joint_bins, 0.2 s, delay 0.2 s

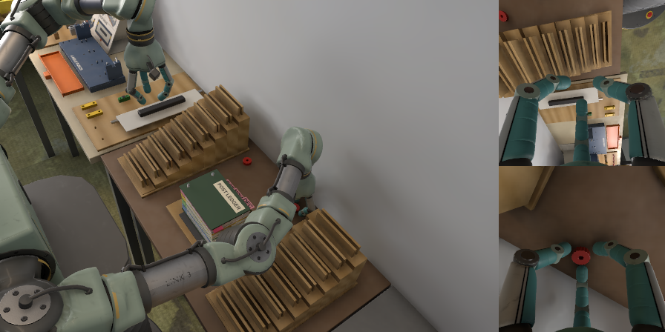R joints 71 6 -54 49 90 -118 -26, 660 -98 8, 9 0 -100, -15 99 -1, 36, tips 0 -26 147, 22 13 146, -22 13 146. L joints 106 50 -82 108 155 -133 129, 446 257 234, 0 0 -100, -94 -33 0, 36, tips 0 26 146, 23 -13 146, -22 -13 147. Torso joints 281. Base. Camera 137 -542 870, 43 53 -73, 81 -58 5

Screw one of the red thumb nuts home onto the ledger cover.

128 128 128 128 128 128 124 23 128 135 128 123 125 128 134 125 128 128 128 128 128 128 128 128 64 128 128 128 128 128 128 128 128 128 128 128 128 128
